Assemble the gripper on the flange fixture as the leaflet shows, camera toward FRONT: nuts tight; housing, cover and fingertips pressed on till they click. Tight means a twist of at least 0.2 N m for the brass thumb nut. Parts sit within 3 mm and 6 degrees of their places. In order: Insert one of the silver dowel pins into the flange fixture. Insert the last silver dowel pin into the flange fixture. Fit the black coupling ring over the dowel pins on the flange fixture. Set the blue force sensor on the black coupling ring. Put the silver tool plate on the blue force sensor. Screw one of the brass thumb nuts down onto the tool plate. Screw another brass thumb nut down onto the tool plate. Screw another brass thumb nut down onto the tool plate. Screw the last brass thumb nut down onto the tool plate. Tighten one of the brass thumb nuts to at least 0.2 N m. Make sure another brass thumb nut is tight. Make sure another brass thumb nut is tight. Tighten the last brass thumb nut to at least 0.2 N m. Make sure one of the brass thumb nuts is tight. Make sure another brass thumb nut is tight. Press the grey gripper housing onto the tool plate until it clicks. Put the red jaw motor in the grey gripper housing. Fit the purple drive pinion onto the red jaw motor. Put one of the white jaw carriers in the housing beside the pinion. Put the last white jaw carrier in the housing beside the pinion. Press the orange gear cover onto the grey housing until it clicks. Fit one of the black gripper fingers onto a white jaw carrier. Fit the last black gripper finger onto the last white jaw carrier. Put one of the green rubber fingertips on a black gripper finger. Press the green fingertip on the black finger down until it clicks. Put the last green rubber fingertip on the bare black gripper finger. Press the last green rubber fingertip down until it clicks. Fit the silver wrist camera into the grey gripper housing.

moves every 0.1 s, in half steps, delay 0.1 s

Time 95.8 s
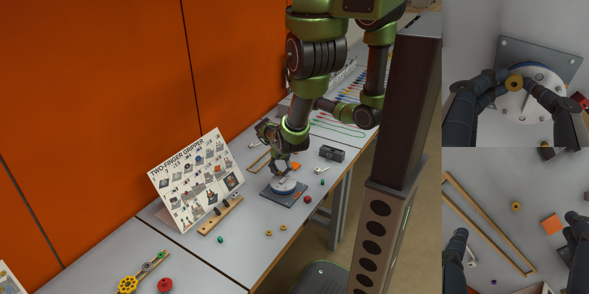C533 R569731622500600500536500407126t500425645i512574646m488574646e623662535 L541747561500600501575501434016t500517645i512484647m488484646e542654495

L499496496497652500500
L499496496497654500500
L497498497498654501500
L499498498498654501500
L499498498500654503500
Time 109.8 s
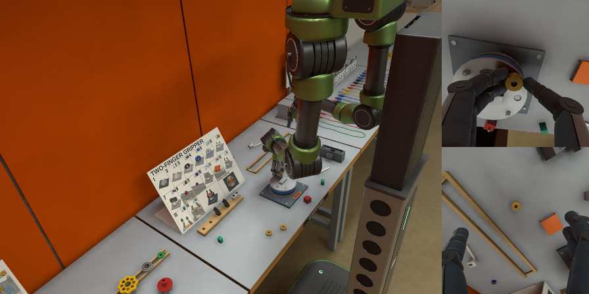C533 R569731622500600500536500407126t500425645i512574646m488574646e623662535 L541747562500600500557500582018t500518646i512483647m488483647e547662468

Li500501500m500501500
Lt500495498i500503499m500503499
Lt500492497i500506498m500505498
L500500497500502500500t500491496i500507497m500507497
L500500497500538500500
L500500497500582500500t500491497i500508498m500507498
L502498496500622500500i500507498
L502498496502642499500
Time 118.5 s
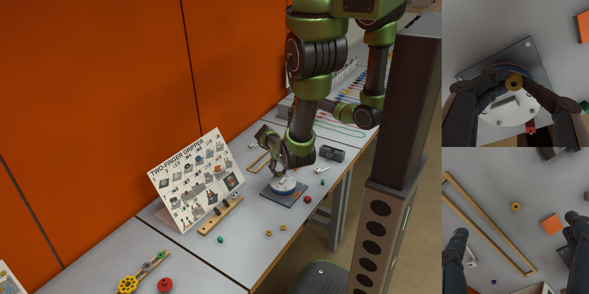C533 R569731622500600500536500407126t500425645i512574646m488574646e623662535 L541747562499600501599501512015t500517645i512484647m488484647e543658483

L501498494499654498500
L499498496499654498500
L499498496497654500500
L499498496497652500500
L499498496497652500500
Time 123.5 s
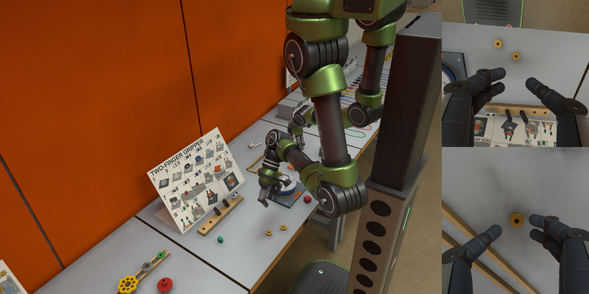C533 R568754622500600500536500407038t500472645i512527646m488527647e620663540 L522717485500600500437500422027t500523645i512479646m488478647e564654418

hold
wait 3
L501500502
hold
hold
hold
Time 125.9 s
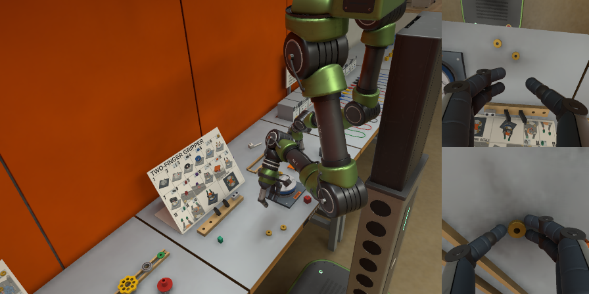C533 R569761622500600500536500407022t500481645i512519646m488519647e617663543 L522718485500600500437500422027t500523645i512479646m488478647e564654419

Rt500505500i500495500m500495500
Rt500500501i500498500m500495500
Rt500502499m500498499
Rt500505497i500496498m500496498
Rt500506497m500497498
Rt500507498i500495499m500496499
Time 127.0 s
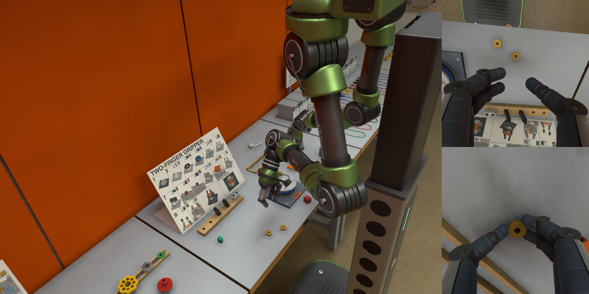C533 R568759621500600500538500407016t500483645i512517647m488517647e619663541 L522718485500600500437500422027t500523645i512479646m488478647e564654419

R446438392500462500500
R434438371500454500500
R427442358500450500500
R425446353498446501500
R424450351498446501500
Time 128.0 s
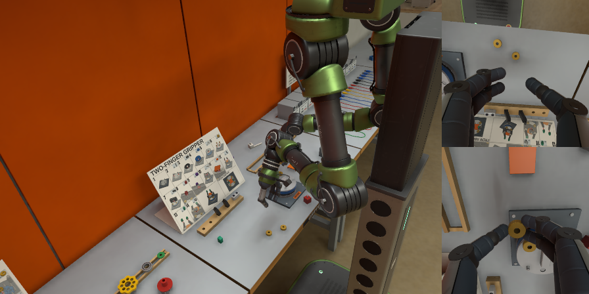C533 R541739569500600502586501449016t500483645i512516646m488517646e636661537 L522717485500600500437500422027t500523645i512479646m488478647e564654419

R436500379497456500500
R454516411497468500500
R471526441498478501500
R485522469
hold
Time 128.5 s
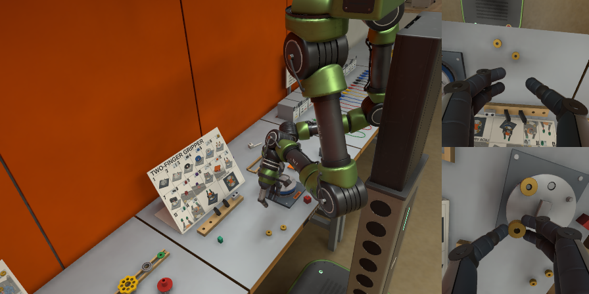C533 R530741550500600501596500472016t500483645i512516646m488517646e630662541 L521718485500600500437500422027t500523645i512479646m488478647e564654419

R499504496
hold
hold
hold
R502500499497500500500
R500502500496500498500
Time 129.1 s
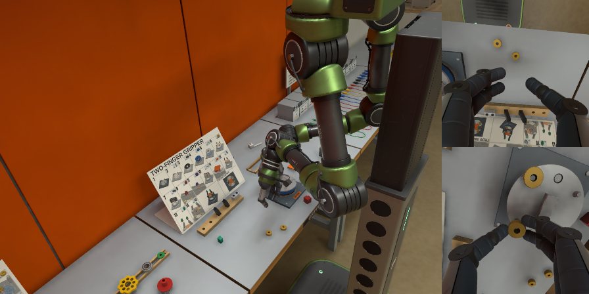C533 R530742548500600500596500473016t500483645i512516646m488517646e630662541 L522718485500600500437500422027t500523645i512479646m488478647e564654419

R500504500
R500508500
R500510500
R500512500
R500514500
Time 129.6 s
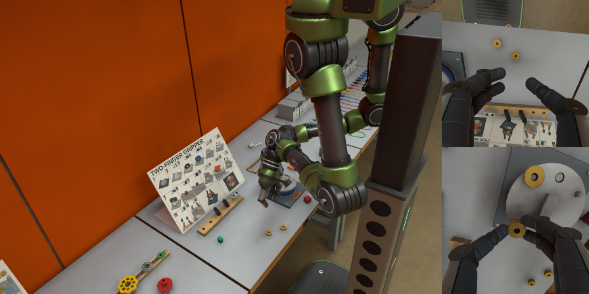C533 R530744548501600499596499473016t500483645i512516646m488517646e629662541 L522718485500600500437500422027t500523645i512479646m488478647e564654419

R502514499
R502512499
hold
hold
hold
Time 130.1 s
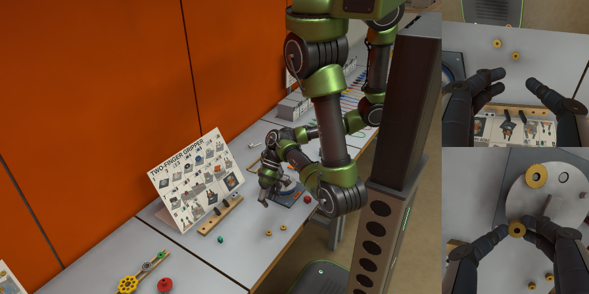C533 R530746548501600499596499473016t500483645i512517646m488517646e628662541 L522718485500600500437500422027t500523645i512479646m488478647e564654419

hold
R503500500502532499500t500508497i500493497m500494498
R503500500502564499500m500493498
R503500500503594500500i500493498
R503500500504616502500t500509497
R503498500504634502500
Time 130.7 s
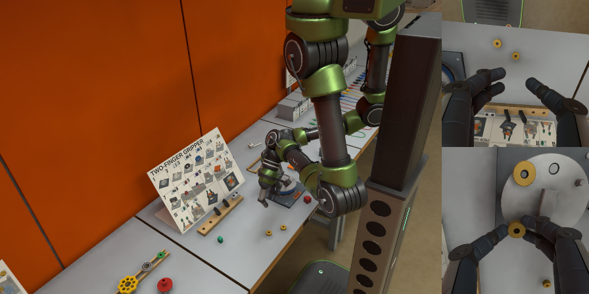C533 R530746548501600499582498443016t500483645i512516646m488516646e625663542 L521718485500600500437500422027t500523645i512479646m488478647e564654419

R501498502504646502500m500495499
R501498502503652500500
R503500500503654500500
R503500500502654499500
R502500499502652499500
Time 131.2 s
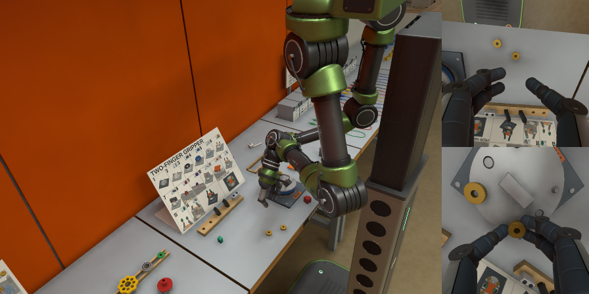C533 R530746549499600499497499400016t500483645i512516646m488516647e610662540 L522717485500600500437500422027t500523645i512479646m488478647e564654419

R502498499500652497500
R502498499500652497500
R502500499499654498500
R502500499498652501500
R502500499497652503500
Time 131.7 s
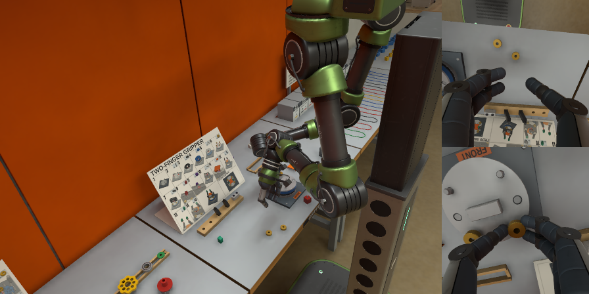C533 R531746548498600500412499452016t500483645i512516646m488516647e596660541 L522718485500600500437500422027t500523645i512479646m488478647e564654419

R500498497497652500500
R500500497496654495500
R499500498496654495500
R499500498496654498500
R499500498497654500500
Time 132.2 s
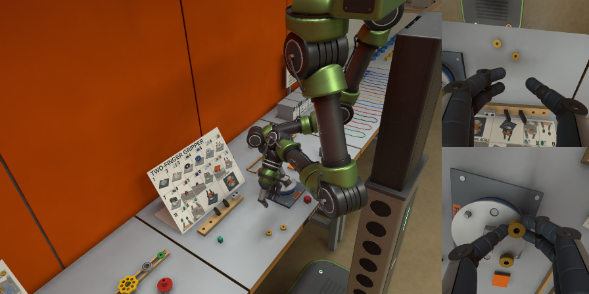C533 R531746548500600502414499551016t500483645i512515646m488516647e596660545 L522718485500600500437500422027t500523645i512479646m488478647e564654419

R499500498496654501500
R499500498497654503500
R499500498497654503500
R497500500498654501500
R498500501498654501500
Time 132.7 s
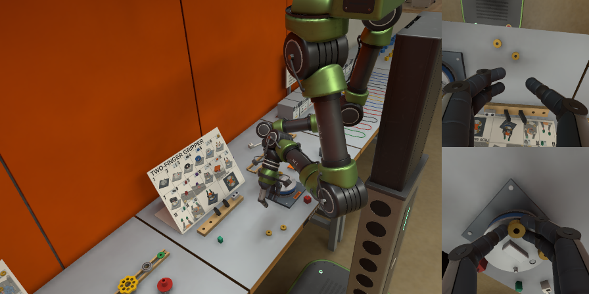C533 R530746548501600501501499600016t500483645i512515646m488516647e610662544 L522718485500600500437500422027t500523645i512479646m488478647e564654419

R498500501500654503500
R500500500499642506500
R500498500499602506500
hold
hold
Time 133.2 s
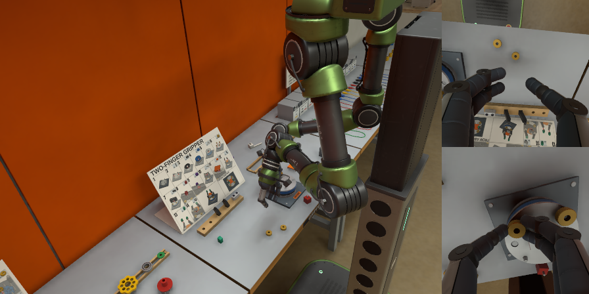C533 R530746548501600500580499560016t500483645i512516646m488516647e624663540 L522718485500600500437500422027t500523645i512479646m488478647e564654419

hold
hold
Rt500508497i500494498m500494498
R500496500500496500500t500504499i500497499m500497499
R500490500500486500500t500499500i500500499m500501500
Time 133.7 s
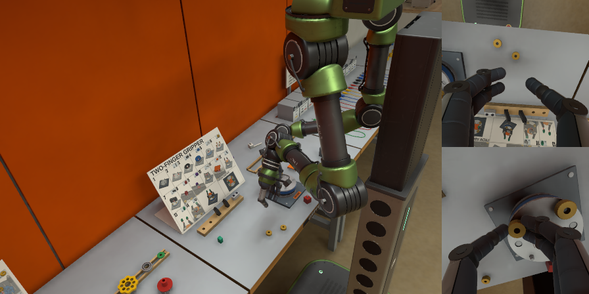C533 R530746548500600500583500556016t500483645i512516646m488516647e624663540 L522718485500600500437500422027t500523645i512479646m488478647e564654419

R502486499500450500500t500498500i500501500m500502500
R502484499500408500500t500497500i500503500m500503500
R502486499500376500500t500496500i500504500m500504500
R502492499500360500500
R502496499497354500500
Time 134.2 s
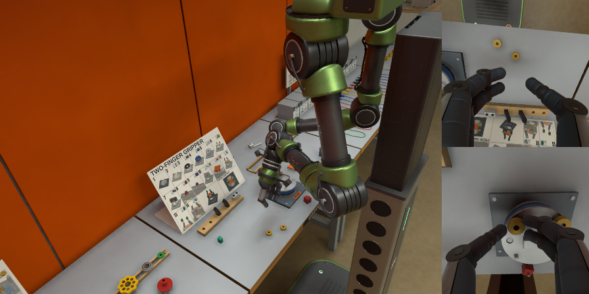C533 R530744548500600501539499592025t500479646i512520647m488520647e617663542 L522717485500600500437500422027t500523645i512479646m488478647e564654419

R503498500499354498500
R504498499497352497500
R504498499499354498500
R504498499500354500500
R504498499504354505500
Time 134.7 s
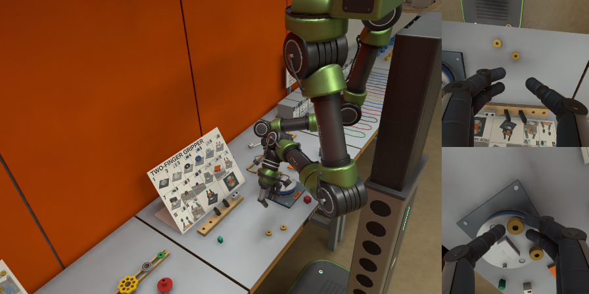C533 R530744548498600500443498582027t500478646i512521647m488521647e602661545 L521718485500600500437500422027t500523645i512479646m488478647e564654419

R506498501506354508500
R506498501509354511500
R506498501507354502500
R503498500505352493500
R501498502506354488500
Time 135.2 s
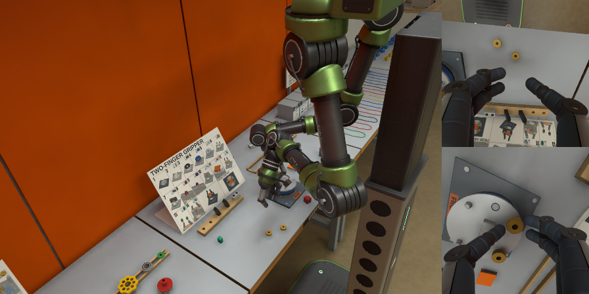C533 R530744548493600500400493495027t500478646i512521647m488521647e599661543 L522718485500600500437500422027t500523645i512479646m488478647e564654419

R498498501504354486500
R501500502505354491500
R503500500505354493500
R503502500503354497500
R503504500502354499500
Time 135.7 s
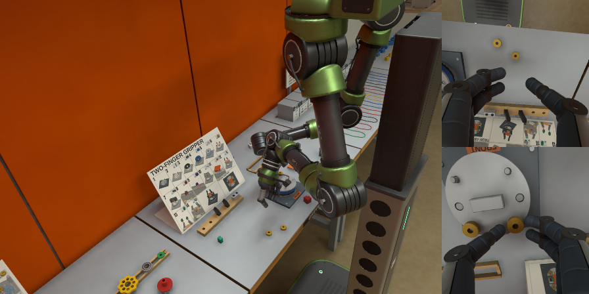C533 R530744549500600499450499413027t500478646i512521647m488521647e603661540 L521718485500600500437500422027t500523645i512479646m488478647e564654419

R501510502501352502500
R501512502501360502500
R500510500501398502500
R500506500501442502500
hold
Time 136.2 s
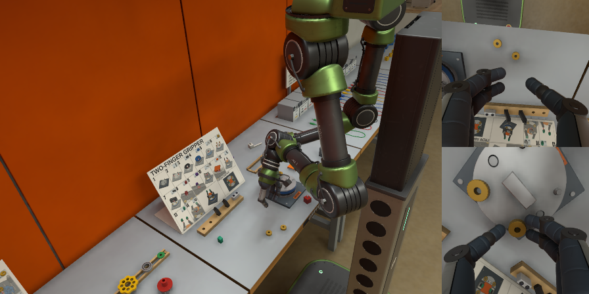C533 R530746549501600500530500405027t500478646i512521647m488521647e616663541 L522717485500600500437500422027t500523645i512479646m488478647e564654419

hold
R502500499
hold
Rt500505500i500495500m500494500
hold
Rt500505500m500494500
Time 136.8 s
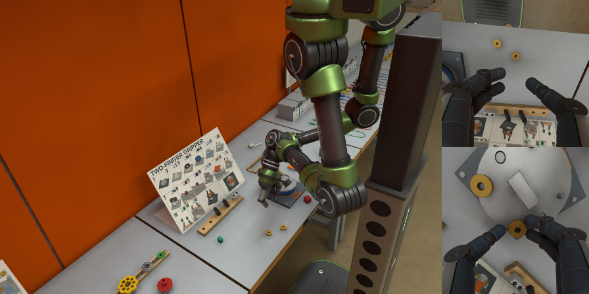C533 R530746549500600500533500406023t500480646i512520647m488519647e617663541 L521718485500600500437500422027t500523645i512479646m488478647e564654419

Rt500505500i500500499
Rt500501500i500499500
Rt500504498i500496499m500495498
Rt500507497i500493498m500493497
Rt500509496i500492497m500491496
R503500500500524500500t500508497m500492497
R503500500500566500500i500493498
R503498500500608500500
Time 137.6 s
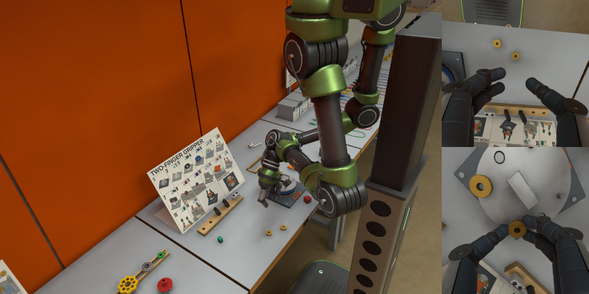C533 R530746549500600500528500404016t500484645i512517646m488516647e615663541 L522718485500600500437500422027t500523645i512479646m488478647e564654419

R503498500500634500500
R503498500502644499500
R503498500502648499500
R504498499502648499500
R503498497502648499500
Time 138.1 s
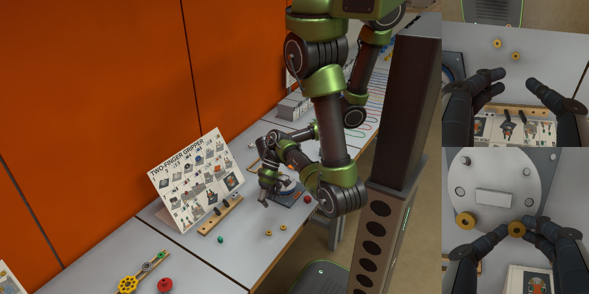C533 R530746549499600500441499419016t500483645i512517646m488515646e600661540 L521718485500600500437500422027t500523645i512479646m488478647e564654419

R503498497500648500500
R502498499498648504500
R502498499498648504500
R502498499497648500500
R500498497496648495500
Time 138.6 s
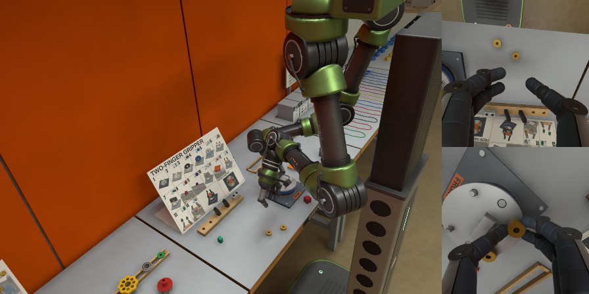C533 R531746548497600501400497507016t500483645i512516646m488515646e595660543 L521718485500600500437500422027t500523645i512479646m488478647e564654419

R499500498495648497500
R499500498496650498500
R499500498498650501500
R499498498498650501500
R499498498498650501500
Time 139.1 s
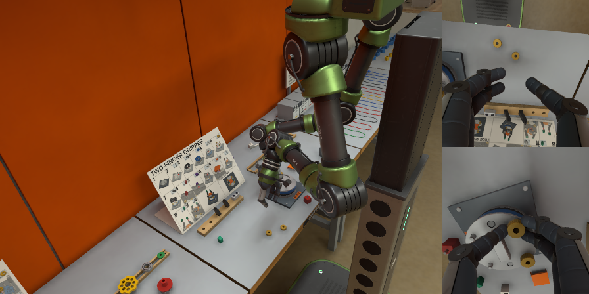C533 R531746548500600501453499588016t500483645i512516646m488514646e603661545 L521718485500600500437500422027t500523645i512479646m488478647e564654419

R497498500498650501500t500509497i500495499m500495499
R497500500500650503500
R497500500500648503500
R498500501501648504500
R498498501501624504500
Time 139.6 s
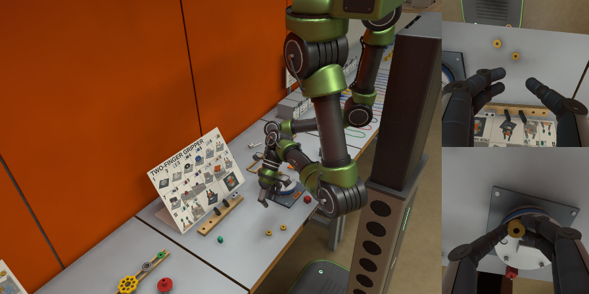C533 R530746548502600500550499586016t500483645i512516646m488515647e618663541 L522717485500600500437500422027t500523645i512479646m488478647e564654419

R498498501499582506500
hold
hold
hold
hold
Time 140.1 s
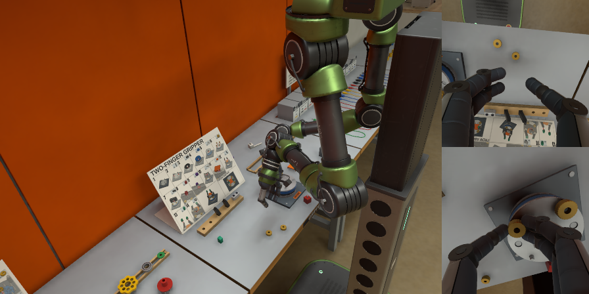C533 R530746548500600500584500555016t500483645i512516647m488515647e624663540 L522717485500600500437500422027t500523645i512479646m488478647e564654419

R500494500500496500500t500506498i500496498m500495498
R500490500500484500500t500502499i500498499m500498499
R501486502502448499500t500499500i500501500m500501500
R501484502500406500500t500498500i500502500m500502500
R501486502500374500500t500497500i500503500m500503500
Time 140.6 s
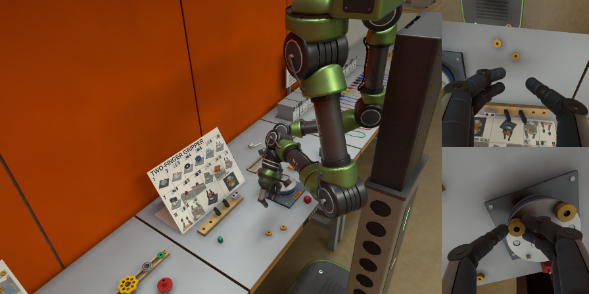C533 R530745548501600501570499571019t500481645i512518647m488517647e622663541 L522717485500600500437500422027t500523645i512479646m488478647e564654419

R502490499498358501500t500497500i500504500m500504500
R503496497497354500500
R503498497499352498500m500504500
R503498497499352498500
R504498499499352498500m500501499
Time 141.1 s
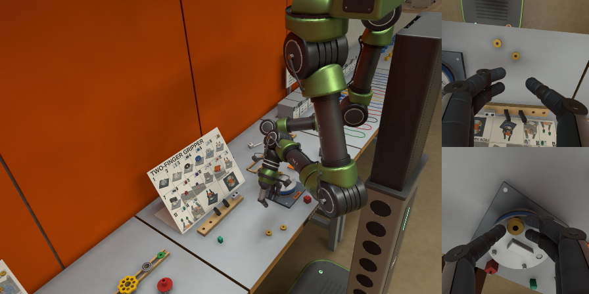C533 R530744548499600501480499598026t500478645i512521647m488522647e607662544 L521718485500600500437500422027t500523645i512479646m488478647e564654419

R504498499499352498500
R506498501503352500500t500499500
R507498499505354506500
R507498499509354511500
R506498501507354505500
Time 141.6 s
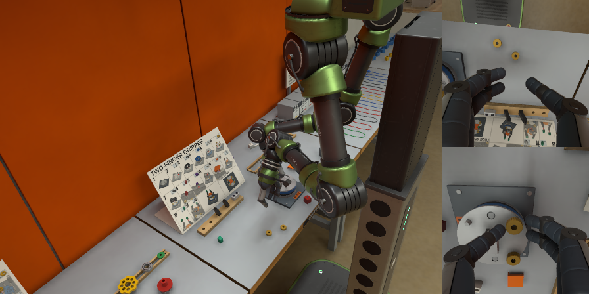C533 R530744549494600501406494535027t500477646i512521647m488521646e599661544 L521718485500600500437500422027t500523645i512479646m488478647e564654419

R503498500506354495500
R501496502506354488500
R500498500504354486500
R501498502504354489500
R501500502502354493500
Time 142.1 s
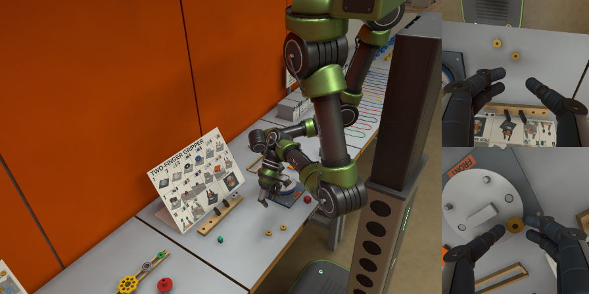C533 R530744549498600499421498439027t500477646i512522647m488522646e599661541 L521718485500600500437500422027t500523645i512479646m488478647e564654419

R501502502503354497500
R503504500503354500500
R503510500503352500500
R501512502501360502500
R500512500501398502500
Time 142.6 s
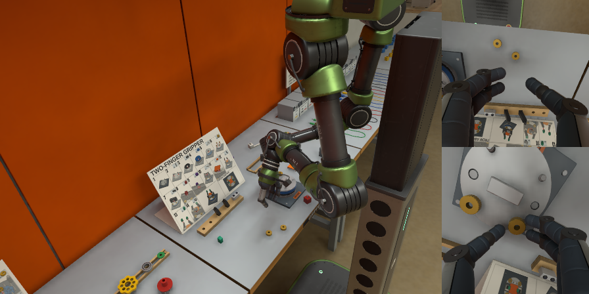C533 R530746549501600500508500400027t500477646i512522647m488522646e612663541 L522718485500600500437500422027t500523645i512479646m488478647e564654419

R500506500501442502500
hold
hold
hold
hold
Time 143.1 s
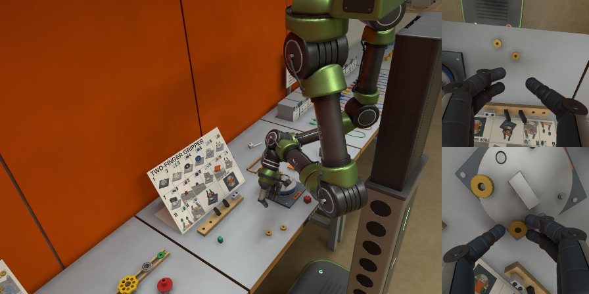C533 R530746549501600501533500406027t500477646i512522647m488522646e617663541 L521718485500600500437500422027t500523645i512479646m488478647e564654419

Rt500505500i500495500m500496500
hold
Rt500505500i500495500m500496500
Rt500505500i500499500m500496500
Rt500505500m500495500
Rt500501500i500497499m500499500
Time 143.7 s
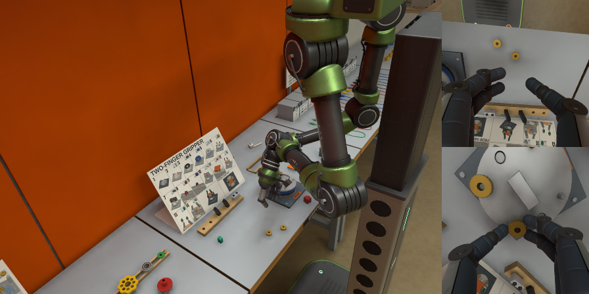C533 R530746549500600500533500406018t500483646i512519647m488518647e617663541 L522718485500600500437500422027t500523645i512479646m488478647e564654419

Rt500503498i500494498m500498499
Rt500506497i500492498m500495498
Rt500508496i500491497m500493497
hold
R503500500498524501500t500508497m500494498
R503500500498566501500
R503498500500608500500
R503498500500634500500
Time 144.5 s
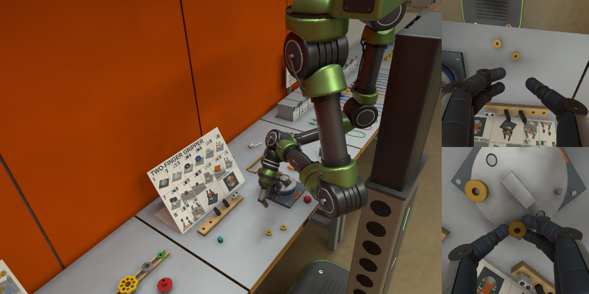C533 R530747549500600499507499400016t500484645i512517646m488517646e612663541 L522717485500600500437500422027t500523645i512479646m488478647e564654419

R503498500502644499500
R503498500502648499500
R502498499502648499500
R502498499500648497500
R502498499500648500500
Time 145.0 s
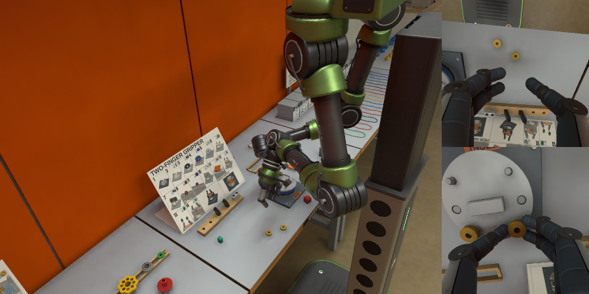C533 R531747549499600500420499440016t500484645i512517646m488516646e598660541 L522718485500600500437500422027t500523645i512479646m488478647e564654419

R502498499498648504500
R502498499498648504500
R500498497497650500500
R499498498496650495500
R499500498496650495500
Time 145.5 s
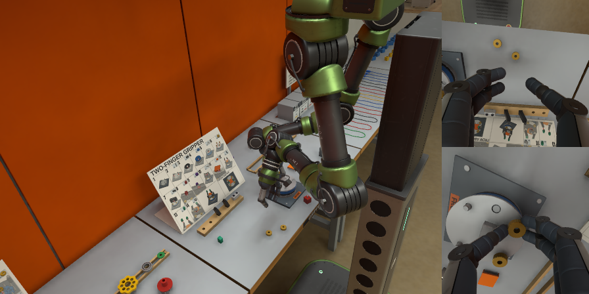C533 R531747548498600501407498536013t500484645i512515646m488514645e595660544 L522718485500600500437500422027t500523645i512479646m488478647e564654419

R499500498497648497500i500496499
R499498498497648500500m500497499
R499498498498650501500i500497499
R497500500498650501500
R498500501500650503500
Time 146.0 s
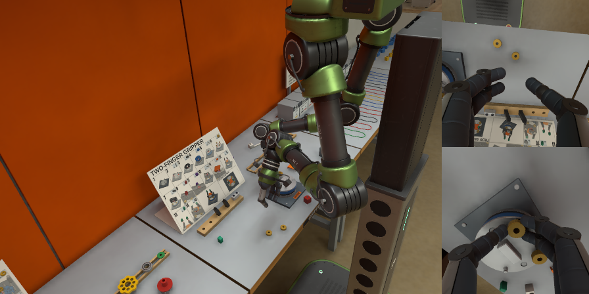C533 R530747548501600501481499598015t500483645i512516646m488515646e605662545 L522718485500600500437500422027t500523645i512479646m488478647e564654419

R498500501500650503500
R498500501500650503500
R498500501500650503500
R498500501498626504500
R498498501499582506500
